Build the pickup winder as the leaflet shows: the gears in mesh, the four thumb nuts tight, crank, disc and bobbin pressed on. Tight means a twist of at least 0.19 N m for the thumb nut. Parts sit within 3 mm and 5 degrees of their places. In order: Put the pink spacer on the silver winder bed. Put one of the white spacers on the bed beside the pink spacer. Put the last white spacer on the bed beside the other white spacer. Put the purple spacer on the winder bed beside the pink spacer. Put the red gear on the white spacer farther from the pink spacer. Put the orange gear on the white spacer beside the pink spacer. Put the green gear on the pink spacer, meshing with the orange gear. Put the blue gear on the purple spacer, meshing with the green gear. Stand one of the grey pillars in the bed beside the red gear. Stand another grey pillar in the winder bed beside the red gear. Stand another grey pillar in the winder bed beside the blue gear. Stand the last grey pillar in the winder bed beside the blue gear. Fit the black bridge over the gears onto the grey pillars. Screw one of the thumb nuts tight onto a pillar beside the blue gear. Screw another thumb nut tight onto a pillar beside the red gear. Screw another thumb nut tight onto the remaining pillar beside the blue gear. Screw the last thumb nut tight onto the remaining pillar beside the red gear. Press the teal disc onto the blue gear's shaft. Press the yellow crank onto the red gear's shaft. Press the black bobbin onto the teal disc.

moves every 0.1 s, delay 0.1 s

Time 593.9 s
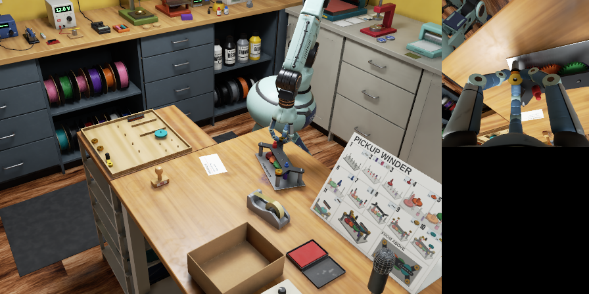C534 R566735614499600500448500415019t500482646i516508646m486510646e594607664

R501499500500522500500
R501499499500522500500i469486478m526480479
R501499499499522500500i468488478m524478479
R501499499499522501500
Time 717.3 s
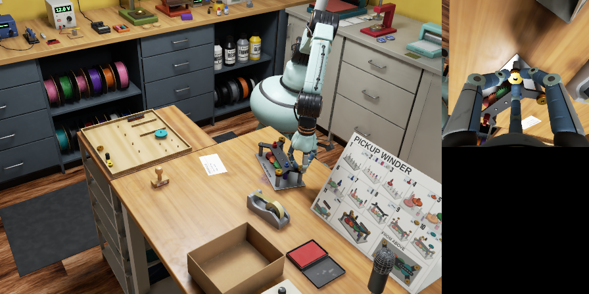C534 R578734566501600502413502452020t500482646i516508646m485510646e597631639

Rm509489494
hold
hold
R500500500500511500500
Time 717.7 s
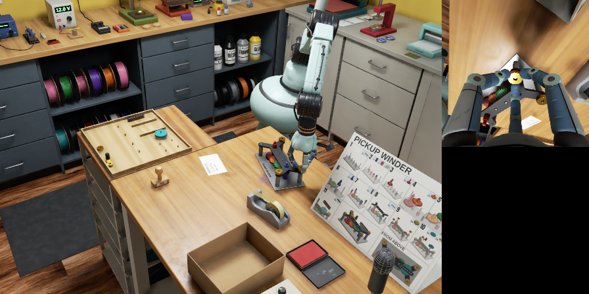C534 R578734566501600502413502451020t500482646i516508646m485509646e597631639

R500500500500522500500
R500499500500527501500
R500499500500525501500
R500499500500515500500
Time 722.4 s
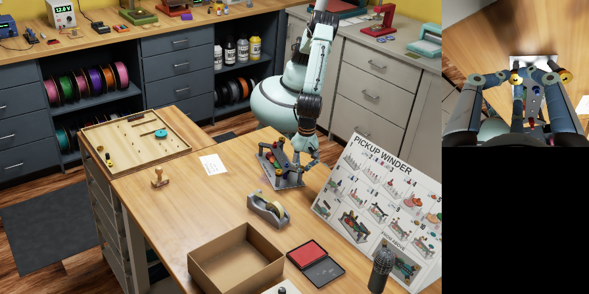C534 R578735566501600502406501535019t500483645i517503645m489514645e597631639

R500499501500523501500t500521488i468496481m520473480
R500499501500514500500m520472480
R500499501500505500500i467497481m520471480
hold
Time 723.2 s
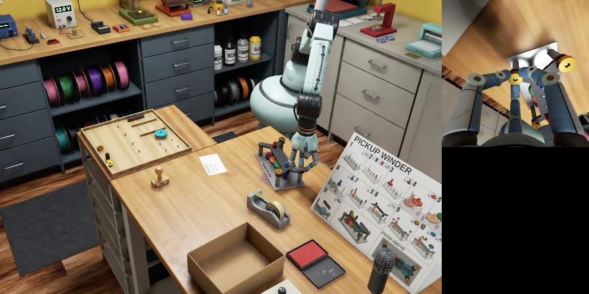C534 R578735566501600502419500558019t500483645i517504645m484508646e597631639

hold
hold
Ri473488481m525479479
Ri474486481m527481479
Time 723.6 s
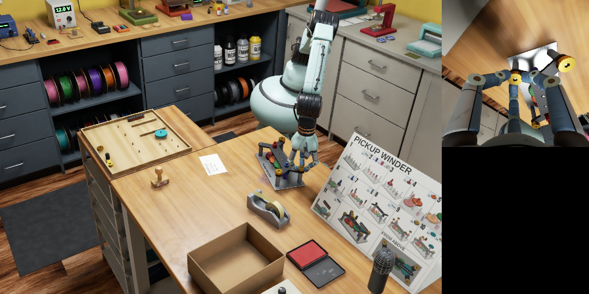C534 R578735566501600502418500558019t500483645i512513645m483505646e597631639

hold
Ri474485481m527483479
hold
Rt500517491i480488487m522487486
Rt500506497i493496496m508495496
Rt500499500i500501500m499500500
Rt500497500i502502500m497501500
Rt500496500i503503500m495502500
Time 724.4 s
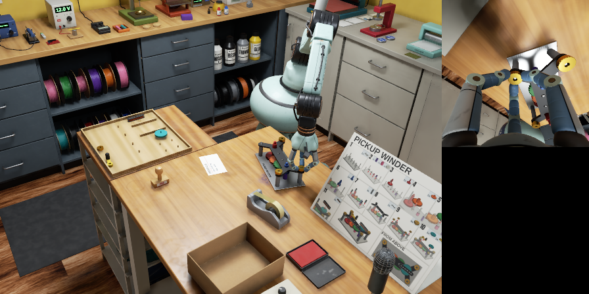C534 R578735566501600502419500558021t500481645i514512646m483506646e597631639

hold
Rt500499500
Rt500499500i503500500m498502500
Rt500498501i504499501m499503501
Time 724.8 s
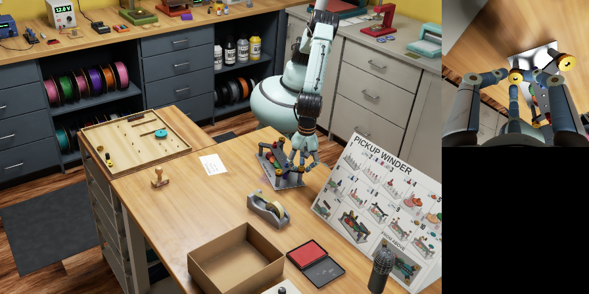C534 R578735566501600502419500558030t500478645i517515646m478508646e597631639

Rt500497501i504499501m500504501
Ri504499501
Rm500502500
hold
hold
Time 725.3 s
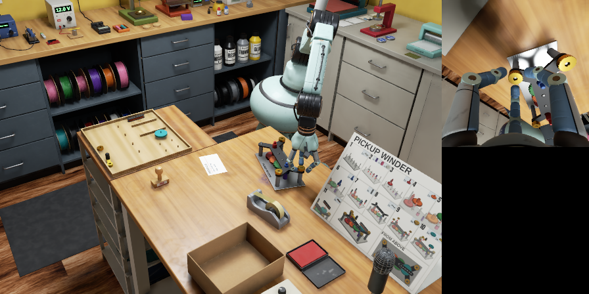C534 R578735566501600502419500558035t500475646i522513647m478513647e597631639

R500500500500497500500
R499500500500493500500
R499500500500488500500t500499500
R500500500500484500500
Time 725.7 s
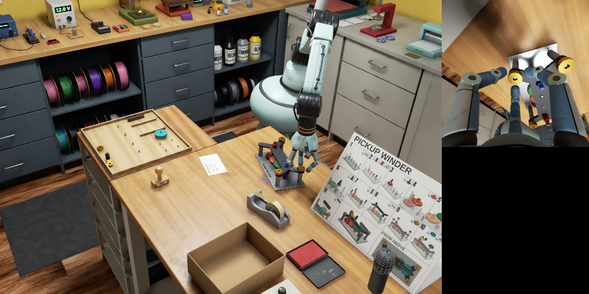C534 R578735566501600502413500550035t500475646i522513647m477513647e597631639

R500500499500482500500
R500500499500482500500
R500500500500482500500
R501499500500482500500
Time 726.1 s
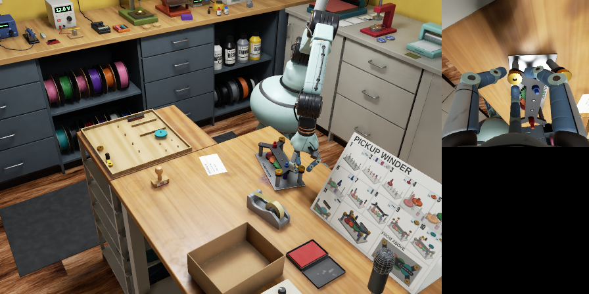C534 R578735566500600502404500528036t500474646i522513647m477513647e597631639

R501499499500483500500
R500500499500483500500
R500501500500482500500
R500500500500483500500
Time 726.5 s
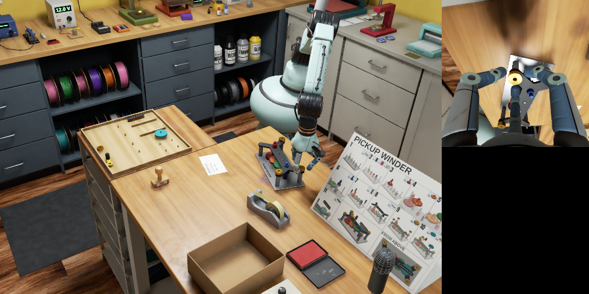C534 R578735566500600502400500498036t500474646i522513647m477513647e597631639

R500500500500490500500
hold
hold
R500500500500500500500
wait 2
Rt500511500i490494500m511494500
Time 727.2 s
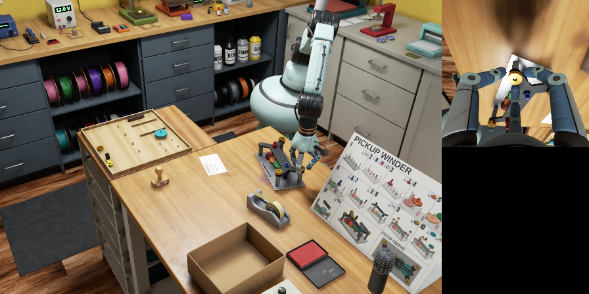C534 R578735566500600502401500489036t500474646i522513647m477513647e597631639

hold
Rt500511500i491494500
Rt500506497i492495496m508495495
Rt500513492i483490488m518489488
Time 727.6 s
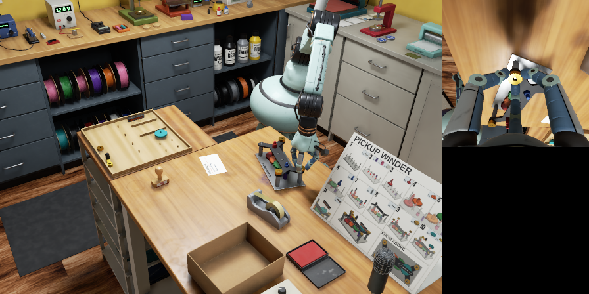C534 R578734566500600502401500489022t500481648i516509648m484510648e597631639

Rt500515490i480488485m521487485
Rt500516491i481489487
hold
hold
R500499500500510500500i481489488
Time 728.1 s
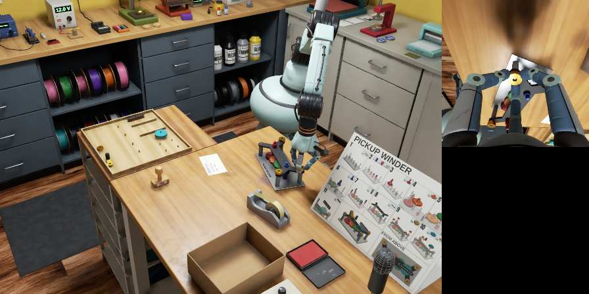C534 R578735566500600502401500489020t500481646i515508646m485509646e597631639

R500499500500520500500
R500499500500524501500
R501499499500524501500i480491488m517484487
R501499499500524500500
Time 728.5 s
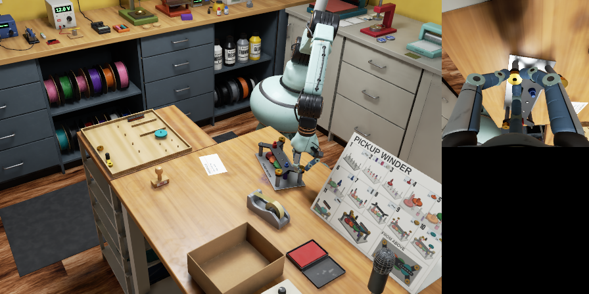C534 R578735566499600502402499517020t500481646i516506646m486511646e597631639

R500499499500525500500t500517491i477493487m518482486
R500499499500525501500t500519489i474492484m520479483
R500498499500523501500t500521488i471493482m521476481
R501498500500514500500t500522488i471494482m522473479
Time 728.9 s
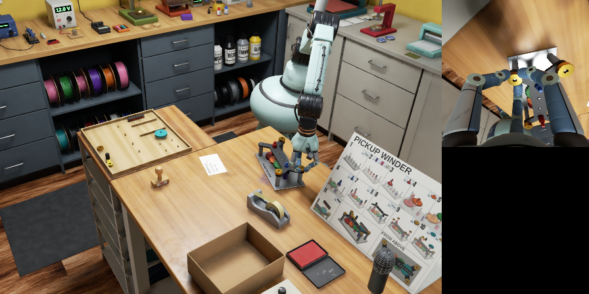C534 R578735566500600502414498551018t500483645i515503645m488514646e597632639

Ri471496482m522472478
R501498501i471497483m521470479
hold
Ri470499483m520469478
hold
Ri470501484m519467478
hold
Rt501522488i470502484m519466477
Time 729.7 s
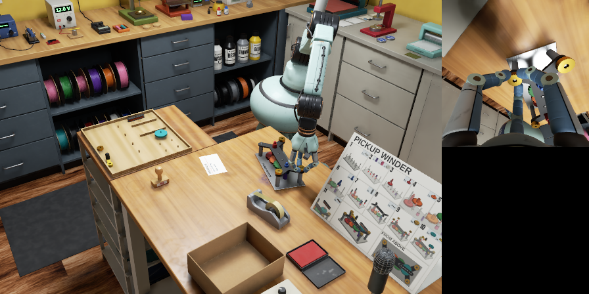C534 R578735566500600502419499558018t500483645i515503644m488514646e597632639

hold
Rt501522487i470503484m519465477
hold
hold
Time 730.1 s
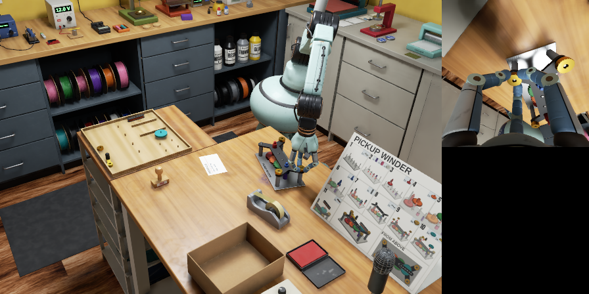C534 R577735566500600502419499558018t500483645i514504645m486513646e597632639

Rt500512494i485499493m515482489
Rt500501500i501498500m502501500
Rt500498500i503499500m500502500
Rt500496500i503501500m497501500
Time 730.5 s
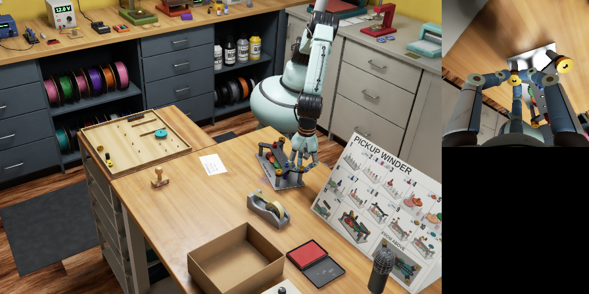C534 R578735566500600502419499558021t500482646i516506645m486515647e597632639

Rt500494500i505504500m493500499
Rt500493500i506506500m492500499
Rt500496501i505506501m495499500
Ri502504501
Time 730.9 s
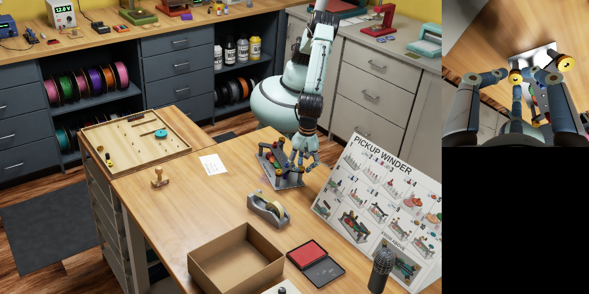C534 R578735566500600502419499558031t500476645i520509645m480515646e597631639

hold
Rm500499500
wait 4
R500500500500497500500
R499500500500492500500
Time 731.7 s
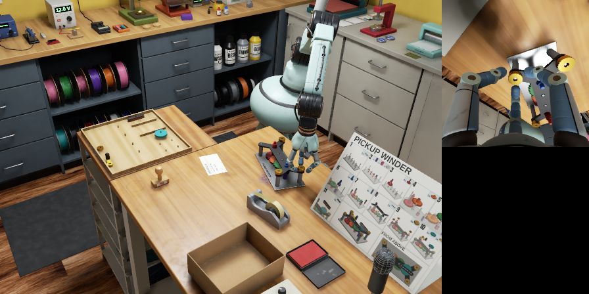C534 R578735566500600502419499558036t500474646i522513646m478513646e597631639

R499500500500487500500
R500500500500483500500
R500501500500481500500
R500501500499480500500
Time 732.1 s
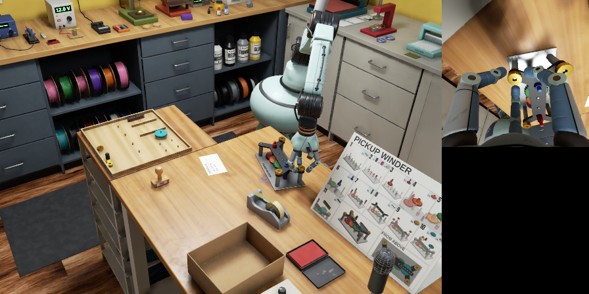C534 R578735566500600502410499543036t500474646i522513646m478513646e597631639

R500500500500480500500
R500499500500481500500
R500500500500481500500
R500500500500480500500
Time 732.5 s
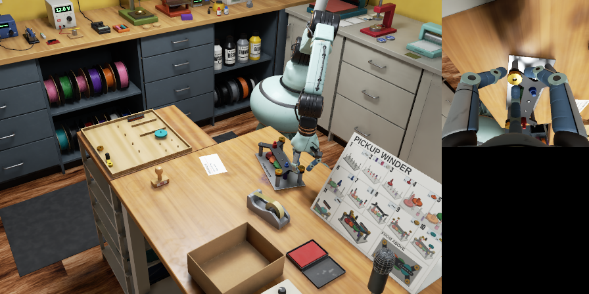C534 R578735566499600502401499511036t500474646i522513646m478513646e597631639

R500500500500480500500
R500500500500482500500
R500500500500489500500
hold
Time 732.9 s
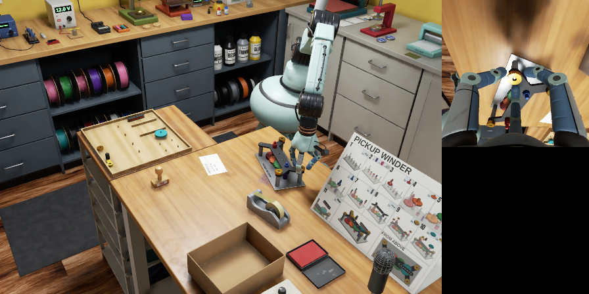C534 R578735566498600501401499483036t500474646i522513646m478513646e597631639

hold
hold
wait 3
R500501500
hold
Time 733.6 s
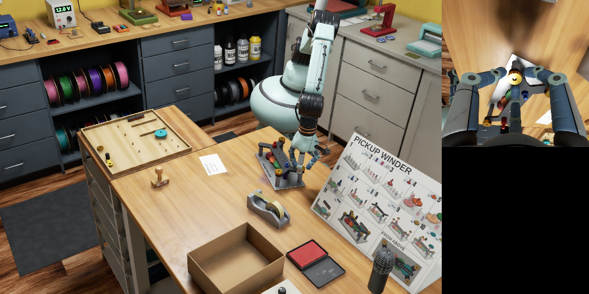C534 R578735566498600501402499482036t500474646i522513646m478513646e597631639

hold
hold
Rt500511500i490494500m510494500
hold
Rt500511500i490495500m509494500
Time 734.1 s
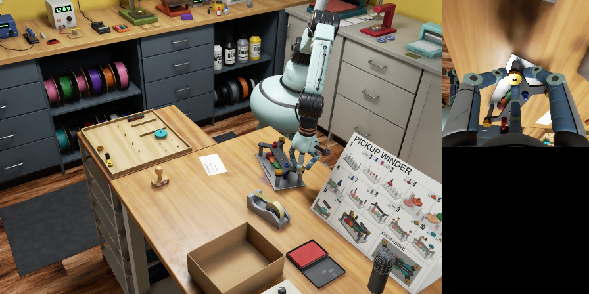C534 R578735566498600501402499482026t500479647i518511647m482511647e597631639

R500500500t500505497i494496496m506496496
Rt500517491i480488487m521488487
Rt500525485i471483478m529483478
Rt500519491i478488487m522487487
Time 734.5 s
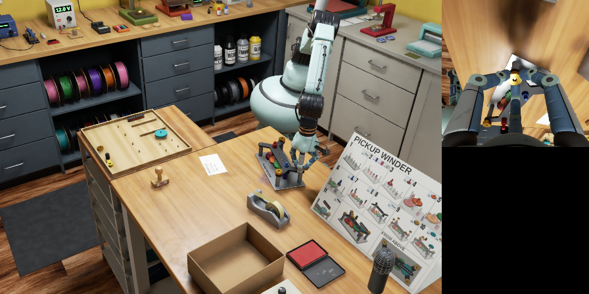C534 R578735566498600501402499482014t500484646i513507645m487508646e597631639

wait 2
Ri478488486m522487486
hold
R500500500500506500500
R500500500499517500500i479488487m521487487
R500500499499524501500
